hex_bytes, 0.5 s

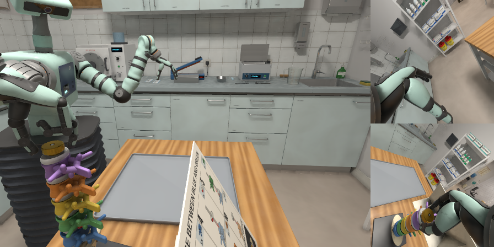R -205 148 288, 0 100 0, 93 0 37, 24, tips 13 14 104, 13 65 105, 5 37 62. L -101 196 1156, 0 100 0, -98 0 -19, 81, tips 13 10 103, 18 -89 104, 3 -90 105. Base. Camera 1305, 0 37 93, 100 1 0

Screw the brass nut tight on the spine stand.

8048028007F47F77EAC947F88438008007BF800800800800800800800800800800000800800800800800800800800800800800800
